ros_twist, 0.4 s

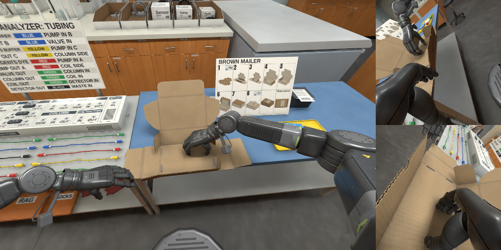R 445 -62 817, 1 1 -100, 10 99 1, 60, tips 16 7 124, 21 82 125, 4 82 125, -12 83 122, -27 86 109. L 294 244 835, 6 -17 -98, -31 94 -18, 96, tips 15 12 123, 21 -104 125, 4 -106 125, -12 -107 122, -28 -104 102. Base. Head -3 46. Camera 83 -2 1399, 67 -4 -74, -5 -100 0

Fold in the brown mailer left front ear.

right_twist: {linear: {x: 0.000, y: 0.002, z: -0.002}, angular: {x: 0.00, y: 0.00, z: 0.00}}
right_gripper: {position: 0.057}
right_thumb: {thumb_x: 0.000, thumb_y: 0.000, thumb_z: 0.000}
right_index: {index_x: 0.000, index_y: 0.000, index_z: 0.000}
right_middle: {middle_x: 0.000, middle_y: 0.000, middle_z: 0.000}
right_ring: {ring_x: 0.000, ring_y: 0.000, ring_z: 0.000}
right_little: {little_x: 0.000, little_y: 0.000, little_z: 0.000}
left_twist: {linear: {x: -0.098, y: -0.049, z: -0.025}, angular: {x: -0.04, y: -0.01, z: -0.05}}
left_gripper: {position: 0.096}
left_thumb: {thumb_x: 0.000, thumb_y: 0.000, thumb_z: 0.000}
left_index: {index_x: 0.000, index_y: 0.000, index_z: 0.000}
left_middle: {middle_x: 0.000, middle_y: 0.000, middle_z: 0.000}
left_ring: {ring_x: 0.000, ring_y: 0.000, ring_z: 0.000}
left_little: {little_x: 0.000, little_y: 0.000, little_z: 0.000}
cmd_vel: {linear: {x: 0.000, y: 0.000}, angular: {z: 0.000}}
head: {pan: 0.00, tilt: 0.00}
